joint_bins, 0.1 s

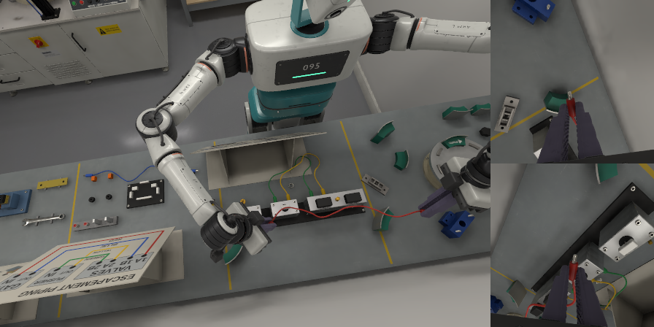R joints 99 42 -100 72 -55 81 -93, 536 -182 167, -10 46 -88, -87 -47 -15, 11. L joints 119 50 -118 90 -72 67 -73, 567 269 192, 26 -17 -95, 92 -26 30, 11. Torso joints 387. Base. Camera 624 -224 894, -38 -1 -93, 14 99 -6

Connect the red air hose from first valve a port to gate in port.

126 137 130 134 132 134 114 1 132 133 131 141 131 130 123 1 128 128 128 128
